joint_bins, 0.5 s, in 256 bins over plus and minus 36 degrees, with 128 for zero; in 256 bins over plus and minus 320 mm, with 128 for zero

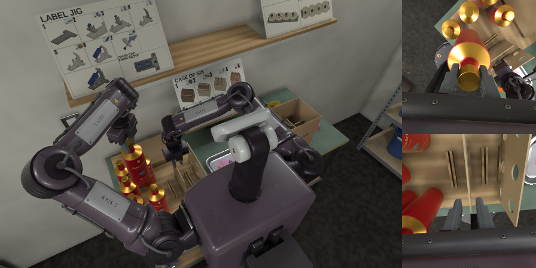R joints 105 -2 -121 78 -62 21 -8, 498 42 238, 0 0 -100, 0 -100 0, 22. L joints 151 33 -133 102 -79 46 8, 466 216 508, 0 0 -100, 70 -71 0, 31. Torso joints 921. Base. Camera -182 221 1214, 61 -27 -75, -45 -89 -4

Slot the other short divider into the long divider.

112 122 120 117 137 119 125 51 128 128 128 128 128 128 128 0 128 128 128 128
